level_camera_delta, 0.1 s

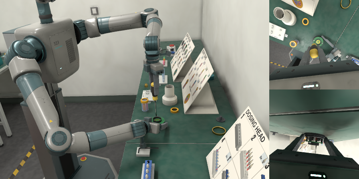R 58 762 1130, 40 44 80, -89 0 45, 91. L 55 584 1165, 0 100 0, 43 0 -90, 29. Base. Camera 780, -4 44 90, 100 9 0

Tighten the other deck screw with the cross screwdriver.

R500501500500500500490 L501507499500467500471 B500500500
